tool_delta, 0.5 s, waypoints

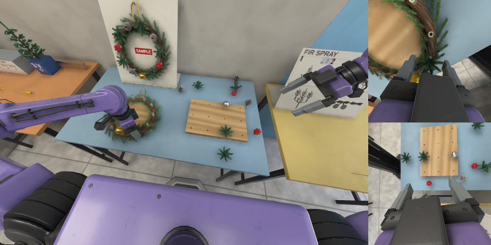R 381 336 293, -57 82 1, 2 0 100, 94. L -234 508 270, 0 100 0, 52 0 -85, 71. Base. Camera 571, 0 86 52, 100 0 0

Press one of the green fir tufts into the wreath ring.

R500500500 L500500500500500500513
